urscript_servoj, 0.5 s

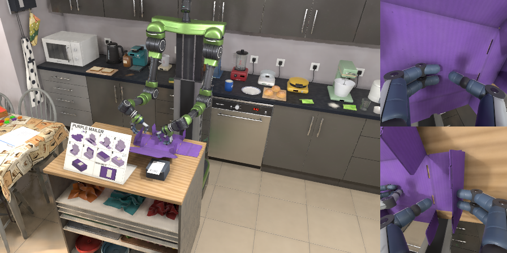R joints 9 9 92 55 -104 94, 515 -170 58, 0 24 -97, 0 -97 -24, 43, tips 0 -29 130, 12 31 134, -12 31 134. L joints -12 9 82 59 -80 97, 509 -14 9, 1 -34 -94, 1 -94 34, 15, tips 0 17 130, 12 -15 130, -12 -15 131. Torso joints 728. Base. Camera 2192 636 1249, -83 -22 -52, -28 96 4
servoj([0.1641, 0.1604, 1.6112, 0.9667, -1.8171, 1.6377]) # right
rq_move(169) # right
set_thumb([0.000, -0.029, 0.130]) # right
set_index([0.012, 0.031, 0.134]) # right
set_middle([-0.012, 0.031, 0.134]) # right
servoj([-0.2108, 0.1524, 1.4397, 1.0342, -1.3913, 1.6976]) # left
rq_move(225) # left
set_thumb([0.000, 0.017, 0.130]) # left
set_index([0.012, -0.015, 0.130]) # left
set_middle([-0.012, -0.015, 0.131]) # left
set_torso([0.728])
set_base([0.000, 0.000, 0.0000])

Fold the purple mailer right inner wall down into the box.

servoj([0.3960, 0.0837, 1.5328, 1.1756, -1.8004, 1.3331]) # right
rq_move(171) # right
set_index([0.012, 0.029, 0.131]) # right
set_middle([-0.012, 0.029, 0.130]) # right
servoj([-0.1998, 0.1562, 1.3811, 1.0792, -1.3796, 1.6405]) # left
rq_move(214) # left
set_index([0.012, -0.022, 0.133]) # left
set_middle([-0.012, -0.021, 0.134]) # left
set_torso([0.727])
set_base([0.000, 0.000, -0.0003])
